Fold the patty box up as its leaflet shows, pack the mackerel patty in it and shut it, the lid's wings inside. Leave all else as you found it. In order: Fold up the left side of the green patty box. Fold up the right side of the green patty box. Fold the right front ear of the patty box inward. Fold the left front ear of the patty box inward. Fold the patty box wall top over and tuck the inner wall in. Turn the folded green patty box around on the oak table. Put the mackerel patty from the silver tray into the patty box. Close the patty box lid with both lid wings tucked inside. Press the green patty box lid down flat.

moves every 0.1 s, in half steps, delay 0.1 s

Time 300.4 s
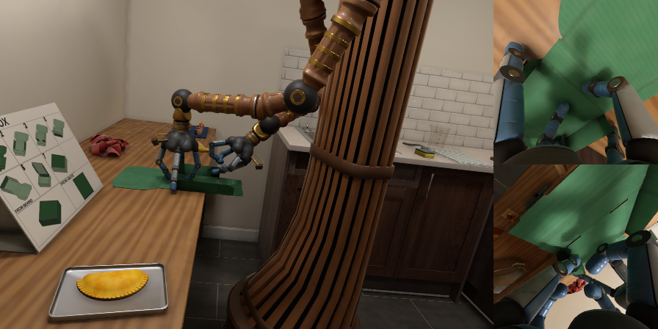C515 R481603582432572484430430484016t500500679i534500632m500534632r466500632e592512665 L448607563501600500400501495046t500532678i626500673m499465678r373500672e544518530

Re472504525
Re470504524
Re471504523
R505498498e477502519
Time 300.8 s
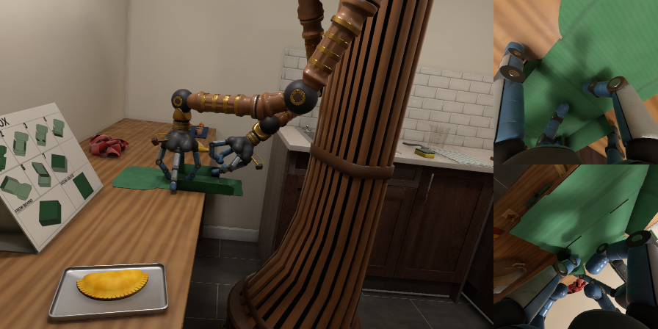C515 R481603582432572484430430484016t500500679i534500632m500534632r466500632e584513672 L448607563501600500400501495046t500532678i626500673m499465678r373500672e544518530

R515498495
R531498489 L507512499
R550498484500506500500
R559498479500510500500
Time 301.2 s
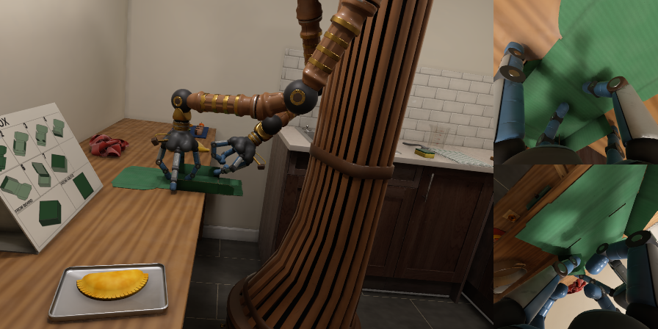C515 R485603581432572485430430485016t500500679i534500632m500534632r466500632e585512672 L448607563501600500400501495046t500532678i626500673m499465678r373500672e545518530

R555500473500512500500
R545500465500514500500
R535500458502514501500
R527498451502514501500e484520456 L505514498
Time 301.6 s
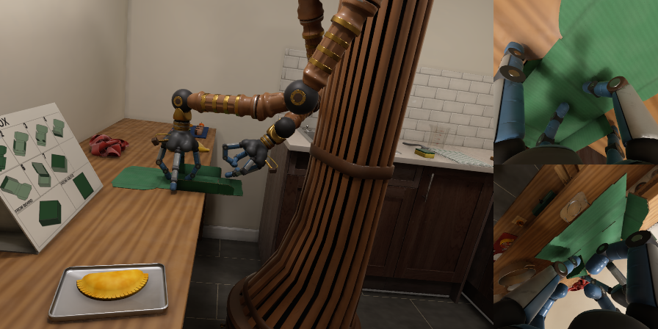C515 R495603576431572490429430491016t500500679i534500632m500534632r466500632e587513668 L448607563501600500400501495046t500532678i626500673m499466678r373500673e545518530

R526498444500514500500
R525498441500514500500
R525500441501514498500e458524450
R523502440499514497500
